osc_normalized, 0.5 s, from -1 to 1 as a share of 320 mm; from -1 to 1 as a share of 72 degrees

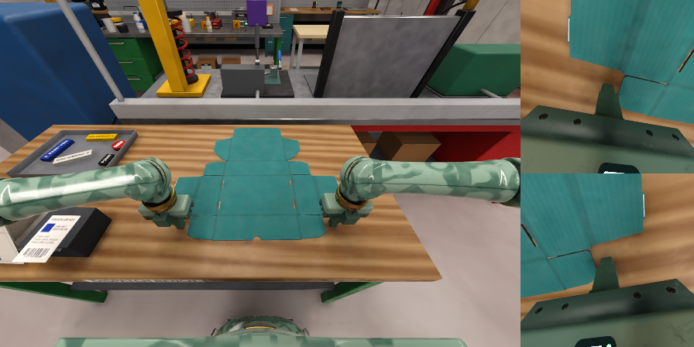R 387 -215 14, 0 0 -100, 1 -100 0, 0. L 380 234 13, -1 0 -100, 1 -100 0, 0. Base. Head 0 48. Camera 150 0 497, 66 0 -75, 0 -100 0

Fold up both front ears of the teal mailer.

[0.000, 0.011, -0.009, 0.000, 0.000, 0.000, 1.00, 0.001, -0.014, -0.006, 0.000, 0.000, 0.000, 1.00, 0.000, 0.000, 0.000, 0.000, 0.000]
